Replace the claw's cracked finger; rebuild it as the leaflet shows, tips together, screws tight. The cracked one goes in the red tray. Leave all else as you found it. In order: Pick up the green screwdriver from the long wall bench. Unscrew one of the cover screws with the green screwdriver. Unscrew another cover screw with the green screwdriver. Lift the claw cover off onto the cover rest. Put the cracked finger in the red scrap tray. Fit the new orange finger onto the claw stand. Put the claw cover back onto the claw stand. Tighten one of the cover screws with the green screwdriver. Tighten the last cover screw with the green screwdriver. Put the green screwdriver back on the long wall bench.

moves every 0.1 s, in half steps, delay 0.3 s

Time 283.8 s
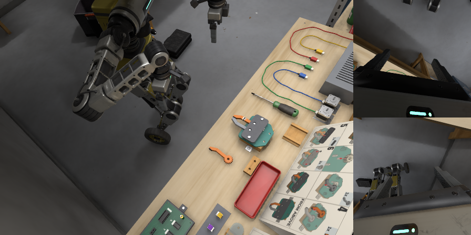C561 R468683373500600500472500404110e405655350 L518679448500600500528500596110e521630520

hold
R500496500e500496500 L500496500
R500482500e500482500 L500482500e500482500
R500466500e500466500 L500466500e500466500
R500454500e507466499 L500452500e500456500
R500446500e516474498 L500446500e498452499
R502452501e512472498 L500452500e498456499
R500462500e503466499 L500462500e500462500
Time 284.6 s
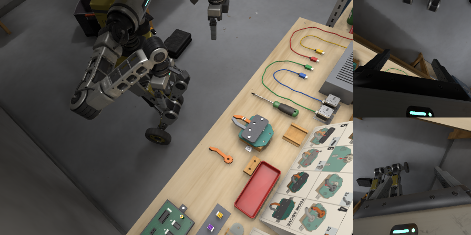C561 R468677373500600500472500404110e405652350 L518674448500600500528500596110e521627520

R500462500e500464500 L500462500e500462500
R500462500e500460500 L500462500e500462500
R500466500e497458501 L500466500e500464500
R500476500e487448501 L500476500e502470501
Re487460501 Le502482501
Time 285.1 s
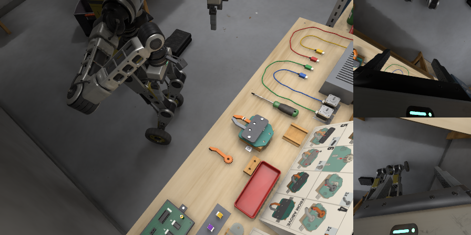C561 R468665373500600500472500404110e407643350 L518662448500600500528500596110e520615520

hold
R500500500
hold
hold
B500500498
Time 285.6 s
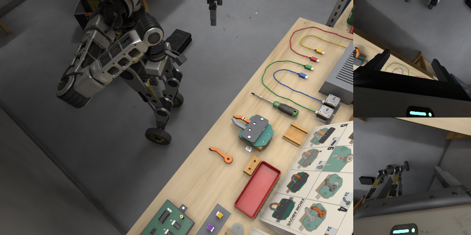C561 R468662373500600500472500404110e405633350 L518658448500600500528500596110e521609520

B500500489
B500500474
R498500499 L499500497 B500500457
R496500498 B500500444
B500500436
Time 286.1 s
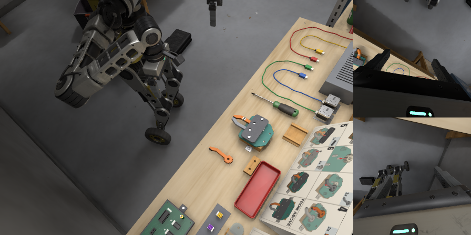C561 R466661372500600500470500405110e404634350 L518658446500600500530500596110e521609519

L498500499 B500500432
B500500431
B500500436
B500500445
B500500458
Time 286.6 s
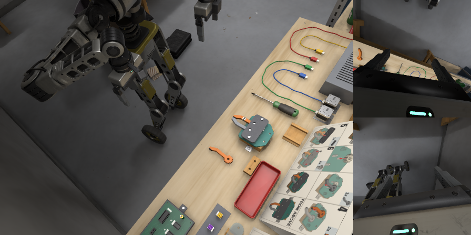C561 R440661365500600500450500414110e376631358 L507658425500600500550500587110e527609497

B500500474
L502500501 B501500489
R503500499 L503500503 B507500495
B517500491
B529500482
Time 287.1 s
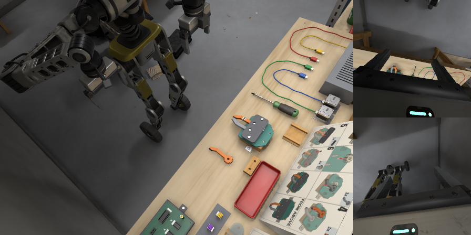C561 R422661364500600500436500423110e354631368 L497658412500600500563500577110e528609478

B540499474
L502500496 B550498468
R500500500 B557498463
B562498460
B565498458
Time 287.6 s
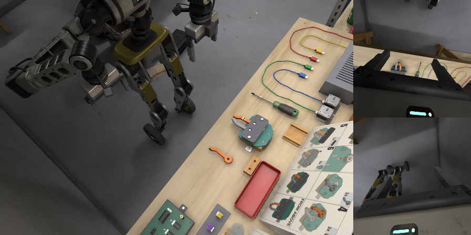C561 R425661355500600500432500427110e358634364 L504658399500600500568500573110e537609465

L498500499 B566497457
R498502499 B565497458
B561498460
B556498464
B549498469
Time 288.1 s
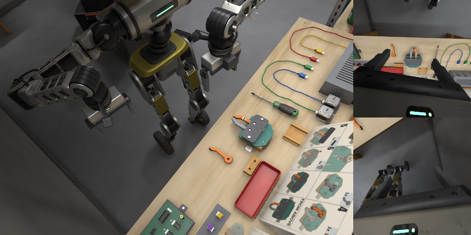C561 R431661332500600500421500438110e366633352 L515658364500600500578500562110e557609425

B540499475
L499500502 B529500481
R501498503 B517500488
hold
hold
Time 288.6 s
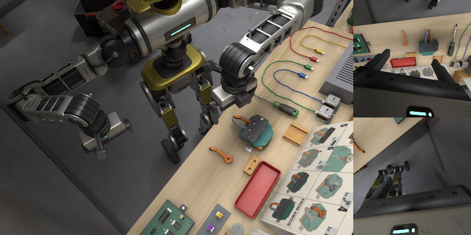C561 R433662314500600500415500448110e370632341 L520658335500600501585500552110e570609389

hold
hold
hold
hold
hold
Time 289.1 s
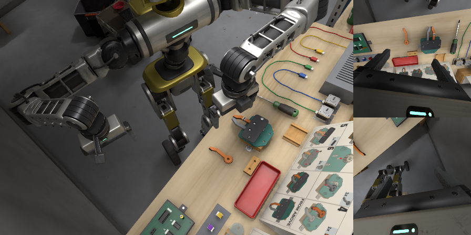C561 R433661313500600500414500449110e371634339 L520658333500600500586500551110e571609383

hold
L502500496498500499500
L504502491496500500500
L507502483491498501500
L511504474486498498500
L516504466479498498500
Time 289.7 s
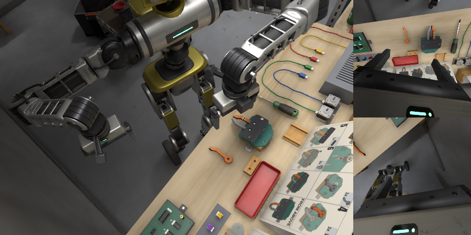C561 R433661312500600500414500449110e371634339 L521658332500600499586500551110e571609383

L519502458475498498500
L522500451470498499500
L526496441467500497500
L530492437462502498500
L532484433458504496500
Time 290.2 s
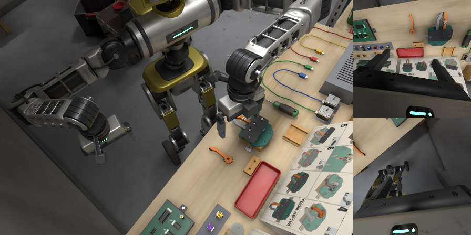C561 R433661312500600500414500449110e371634339 L524659323501598482585509552110e573610385

L534476432453504494500
L534468432451508493500e521502522
L532460433447512492500e523502522
Re500498500 L530450437446516489500e523506522
L524444447445520486500e524510525
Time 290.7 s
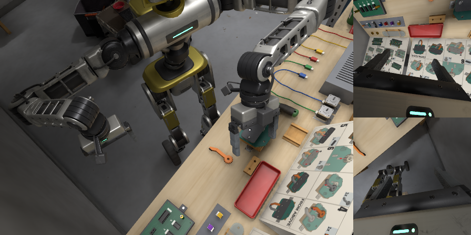C561 R433661312500600500414500449110e371634339 L533655306504584446587524543110e578612388

L518442456447524483500e525514528
L506438468447530481500e525514528
L497438481446534478500e527512530
Re500498500 L486442497448538474500e526512532
L476450512454542470500e523514533
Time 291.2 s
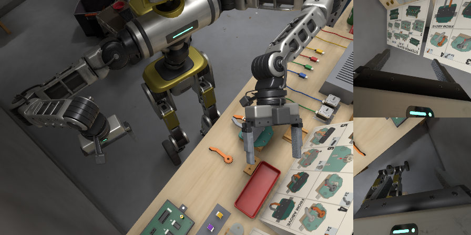C561 R433661312500600500414500449110e371634338 L539641291498549413596527513110e584614395

Re501506498 L467462528458546466500e522516535
L459478542461548463500e522516535
L456498555466550460500e522516535
Re501504498 L453520567472552456500e520516536
L456540577476552452500
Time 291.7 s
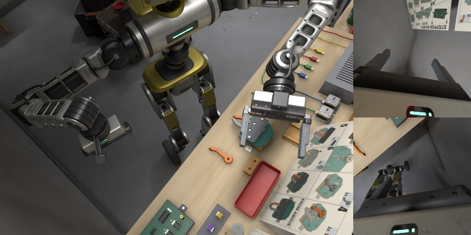C561 R433661312500600500414500449110e371634338 L533628293469512406595496469110e591617403

L462558584482550449500
L472574590487550447500e517512539
L483590595494548446500e515514538
L500604595499546444500e513514538
L514610592504542443500e511512537
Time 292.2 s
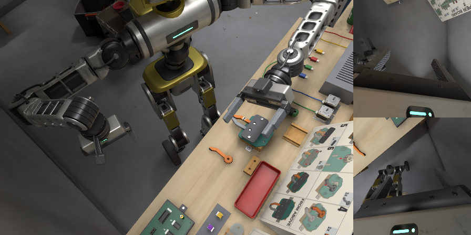C561 R433661312500600500414500449110e371634339 L522637314433515427559451436110e596621413

Re500500500 L530610592506538442500e509510536
L545608587509536441500e508510533
L559604584513532442500e508508533
Re500500500 L569598580514526445500e506508533
L576588574514522445500e505506530
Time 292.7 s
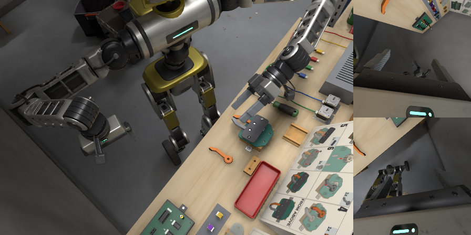C561 R433661312500600500414500449110e371634338 L525665339428553456499436423110e600624424

Re501508498 L581576567515520448500e504508528
L583564562515516452500e502506527
Re502508496 L583554557514512454500e501506524
L578542551513510458500e502504522
Re499494502 L573532545511508461500e501504518
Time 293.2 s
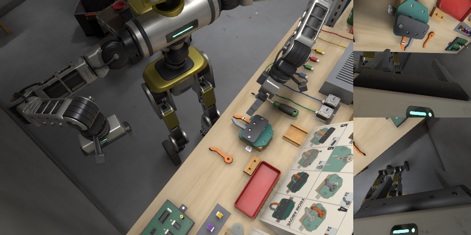C561 R433661313500600500414500449110e371633339 L545689359456587479454458422110e601627433

L566524540512506466500e500504515
L558518532510504470500e501504513
L549512528508502475500e498502510
L540508523506502479500e500502511
Re501502498 L532504517504502484500
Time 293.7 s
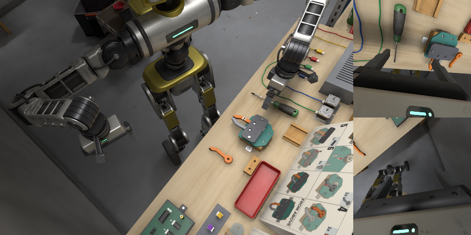C561 R433661312500600500414500449110e371634339 L565699372489599491438486423110e602628440

L521502511505500489500
L510500506502500494500
L504500502
hold
hold
